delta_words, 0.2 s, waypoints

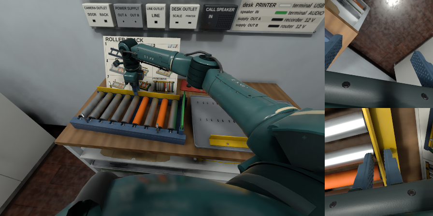R -131 377 496, 0 100 0, 18 0 98, 18. L -476 199 147, 0 100 0, -91 0 -41, 110. Base. Head -24 45. Camera 455, 0 71 71, 100 0 0

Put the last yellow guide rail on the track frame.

R up 9 L right 0 B500500500
